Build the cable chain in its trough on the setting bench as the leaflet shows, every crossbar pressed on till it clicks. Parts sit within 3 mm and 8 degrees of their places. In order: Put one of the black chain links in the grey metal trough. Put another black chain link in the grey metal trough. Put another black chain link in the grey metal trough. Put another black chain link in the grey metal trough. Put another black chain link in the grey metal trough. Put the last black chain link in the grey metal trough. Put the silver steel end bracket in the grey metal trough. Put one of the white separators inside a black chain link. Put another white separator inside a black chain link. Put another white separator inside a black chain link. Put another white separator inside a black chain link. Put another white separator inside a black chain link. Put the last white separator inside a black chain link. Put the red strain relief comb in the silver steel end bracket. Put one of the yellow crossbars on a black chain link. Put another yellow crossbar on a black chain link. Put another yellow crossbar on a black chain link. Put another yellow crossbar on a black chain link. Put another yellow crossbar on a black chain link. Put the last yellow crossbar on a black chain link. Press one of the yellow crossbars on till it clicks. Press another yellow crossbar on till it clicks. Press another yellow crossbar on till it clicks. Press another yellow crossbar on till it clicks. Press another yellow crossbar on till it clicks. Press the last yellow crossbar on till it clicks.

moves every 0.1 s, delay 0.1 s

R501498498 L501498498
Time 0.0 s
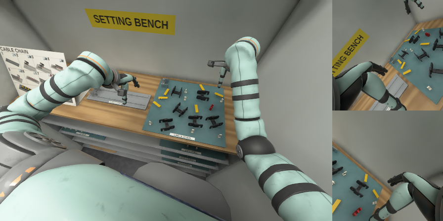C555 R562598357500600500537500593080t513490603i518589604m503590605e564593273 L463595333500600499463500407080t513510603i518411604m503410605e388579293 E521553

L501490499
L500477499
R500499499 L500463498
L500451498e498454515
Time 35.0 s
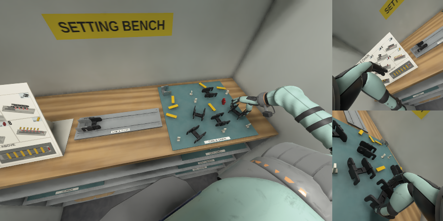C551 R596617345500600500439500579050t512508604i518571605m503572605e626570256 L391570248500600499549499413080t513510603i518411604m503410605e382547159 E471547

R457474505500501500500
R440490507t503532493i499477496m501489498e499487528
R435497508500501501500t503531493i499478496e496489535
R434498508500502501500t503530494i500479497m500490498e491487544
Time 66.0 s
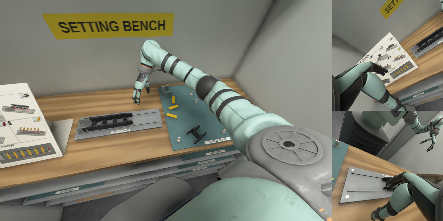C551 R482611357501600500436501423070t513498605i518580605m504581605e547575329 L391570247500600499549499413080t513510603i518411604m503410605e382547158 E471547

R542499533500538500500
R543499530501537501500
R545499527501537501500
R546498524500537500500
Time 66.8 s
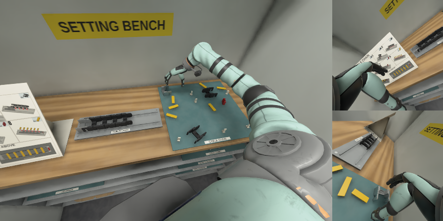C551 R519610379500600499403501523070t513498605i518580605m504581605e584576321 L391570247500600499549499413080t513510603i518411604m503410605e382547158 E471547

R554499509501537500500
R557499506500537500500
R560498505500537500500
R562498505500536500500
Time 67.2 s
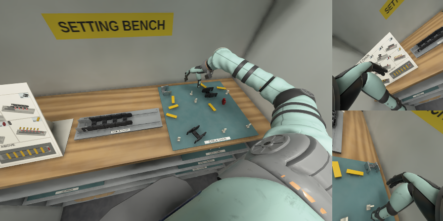C551 R548610384500600500437500578070t513498605i518580605m504581605e605566307 L391570248500600499549499413080t513510603i518411604m503410605e382547159 E471547

R560499504500533500500e522479479
R554500504500528500500
R540504503500520499500
R524507501500513499500
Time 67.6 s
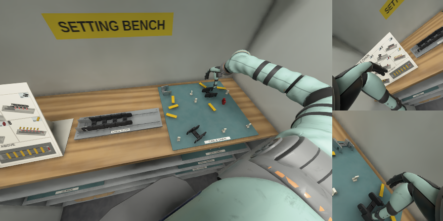C551 R570611386499600500474500597070t513498605i518580605m504581605e613558300 L391570248500600499549499413080t513510603i518411604m503410605e382547159 E471547

R512504500
hold
hold
hold
hold
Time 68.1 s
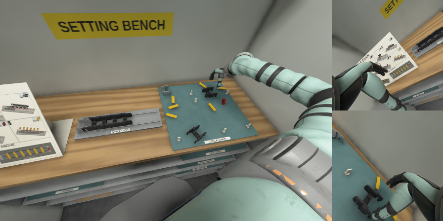C551 R573612386500600500479500598070t513498605i518580605m504581605e613558299 L391570248500600499549499413080t513510603i518411604m503410605e382547159 E471547

hold
R498499498
hold
hold
hold
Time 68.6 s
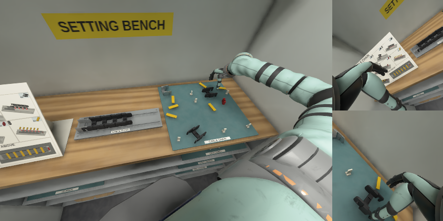C551 R573613386500600500479500598070t513498605i518580605m504581605e613558299 L391570248500600499549499413080t513510603i518411604m503410605e382547159 E471547

R500509499
R500519499
R500521499
R500521499
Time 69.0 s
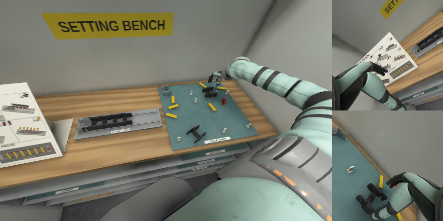C551 R573620386500600500479500598070t513498605i518580605m504581605e612563299 L391570248500600499549499413080t513510603i518411604m503410605e382547159 E471547

R500517499
R500512499
R500509499
R500505499
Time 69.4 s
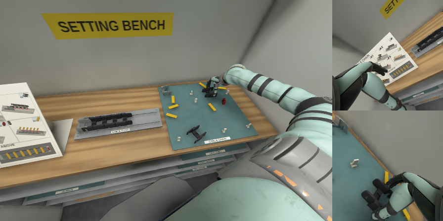C551 R573627386500600500479500598070t513498605i518580605m504581605e611568299 L391570248500600499549499413080t513510603i518411604m503410605e382547159 E471547

hold
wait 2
Rt500505500i500495500m500495500
Rt500511500i500489500m500489500
Rt500511500i500489500m500488500
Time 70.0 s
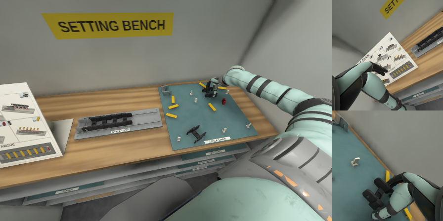C551 R573627386500600500479500598065t513501605i518578605m504578605e611568299 L391570248500600499549499413080t513510603i518411604m503410605e382547159 E471547

Rt500510500i500490500m500489500
Rt500508500i500496500m500499500
Rt501522498i499489499m500496499
Rt502534493i499481497m500492498
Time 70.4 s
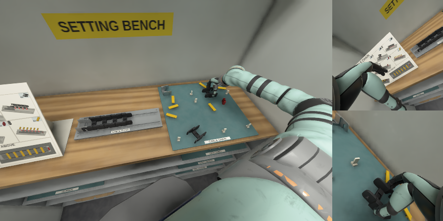C551 R573627386500600500479500598053t513506605i518571606m504572606e611568299 L391570248500600499549499413080t513510603i518411604m503410605e382547159 E471547

Rt503534493i499479497m500490498
R500492499t503535491i499476495m500487497
R500479499
R499464497500495500500
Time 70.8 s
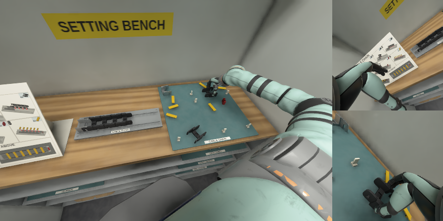C552 R573625386500600500479500598050t513508605i517571605m503572605e612566299 L391570248500600499549499413080t513510603i518411604m503410605e382547159 E471547

R497451495500486500500
R485456484500476500500e506475495
R467475467500468500500
R456491458500463500500t502533492i500478496
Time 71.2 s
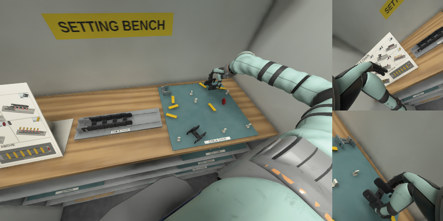C551 R567609381500600501454500589050t513508605i517571605m503571605e615556297 L391571248500600499549499413080t513510603i518411604m503410605e382547159 E471547

R455498457499461500500
R458499459499461500500t502532493i500479497m500489498
R459499461499461501500t502531493
R460499463499460501500
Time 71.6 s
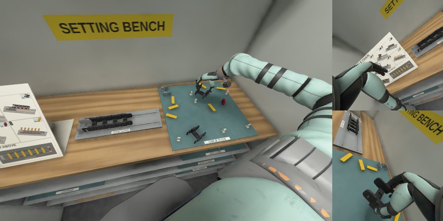C551 R548608363501600501413501549050t513508605i517571605m503571605e614561297 L391571248500600499549499413080t513510603i518411604m503410605e382547159 E471547

R460498466499460501500
R458498468499461500500
R457498471499461500500
R455498475499461501500e463523532
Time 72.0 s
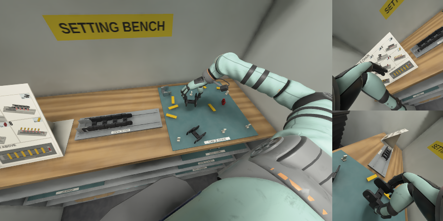C551 R530608349501600501400501491050t513508605i517571605m503571605e605568307 L391571248500600499549499413080t513510603i518411604m503410605e382547159 E471547

R453498478499461501500e455522534
R452498481499461500500
R450497484500461500500
R448498487500461500500
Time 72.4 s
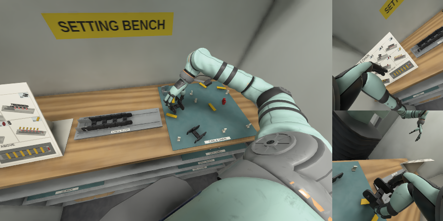C552 R512607341501600500419501442050t513508605i517571605m503571605e589574318 L391570248500600499549499413080t513510603i518411604m503410605e382547159 E471547

R446498490500462500500
R443498491500462501500
R440498491501462501500
R443502492501465500500
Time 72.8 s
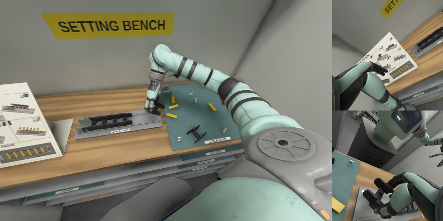C552 R484608336500600499474500404050t513508605i517571605m503571605e548572330 L391570247500600499549499413080t513510603i518411604m503410605e382547158 E471547

R449509493501469500500
R465516494501477501500
R486521497501486501500
R500518499501493501500t501531493m501489498
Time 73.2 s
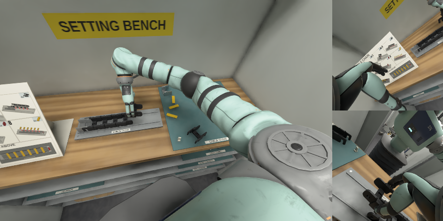C551 R466613333501600500516500401050t513508605i517571605m503571605e524570326 L391570247500600499549499413080t513510603i518411604m503410605e383547159 E471547

R504509500
hold
hold
hold
